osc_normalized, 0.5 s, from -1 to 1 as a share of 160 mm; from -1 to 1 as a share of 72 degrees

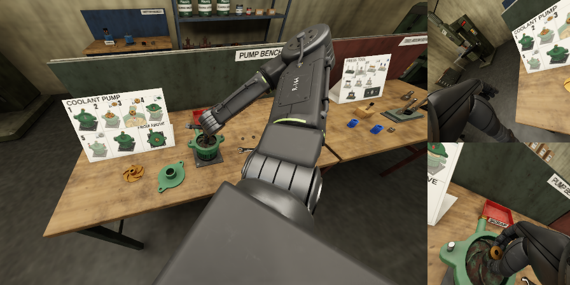R 386 -430 130, 15 7 -99, 44 -90 1, 21, tips 13 20 104, 20 54 106, 5 53 105, -8 34 55, -18 33 49. L 559 102 305, 0 0 -100, -100 0 0, 81, tips 13 10 103, 18 -89 104, 3 -90 105, -11 -90 102, -24 -88 86. Base. Head -56 48. Camera 98 -67 599, 38 -56 -74, -83 -56 0

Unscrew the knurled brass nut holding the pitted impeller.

[0.012, 0.006, 0.007, -0.073, 0.044, 0.779, 0.87, 0.000, 0.038, -0.011, 0.002, -0.015, -0.009, -0.006, -0.015, -0.008, 0.000, 0.000, -0.017, 0.007, 0.000, -0.009, 0.000, 0.000, 0.000, 0.000, 0.000, 0.000, -1.00, 0.000, 0.000, 0.000, 0.000, 0.000, 0.000, 0.000, 0.000, 0.000, 0.000, 0.000, 0.000, 0.000, 0.000, 0.000, 0.000, 0.000, 0.000, 0.000, 0.000]
